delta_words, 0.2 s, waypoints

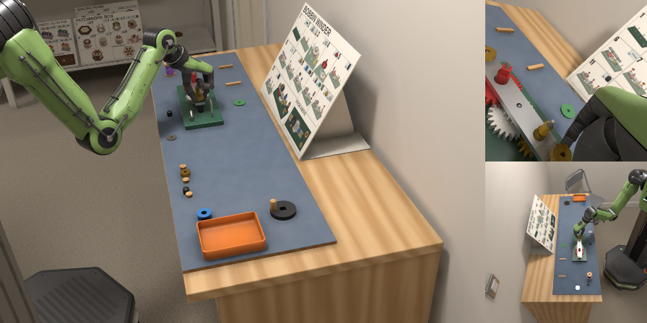R -168 702 1411, 0 100 -1, 82 1 57, 10, tips 15 29 125, 15 63 126, 7 45 69, -10 41 62. Base. Camera 780, -4 55 83, 100 6 0

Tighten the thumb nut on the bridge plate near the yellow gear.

R right 0 tipaway 0 open 2t503497500i499503500m500500499r500500500 B500500500
